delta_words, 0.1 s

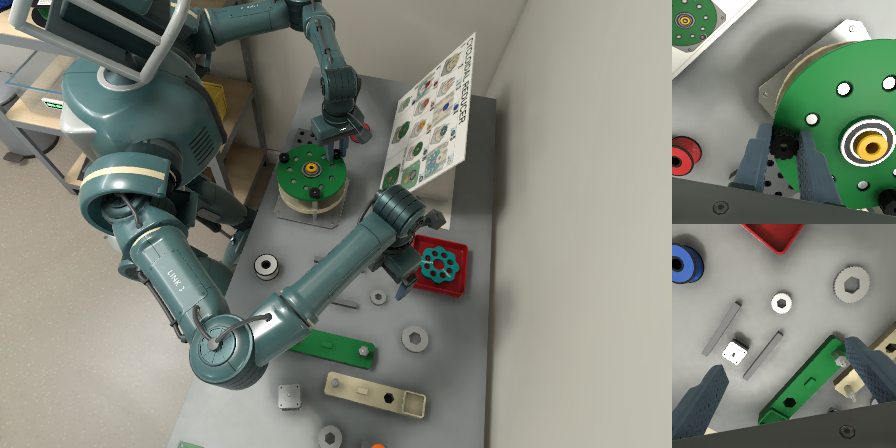R 106 702 313, 0 100 0, 61 0 -80, 106. L 25 758 642, 0 100 0, -90 0 -44, 23. Base. Camera 883, 3 86 51, 100 -3 0

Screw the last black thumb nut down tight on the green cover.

R right 0 L right 0 tipaway 0 open 13 B500500500
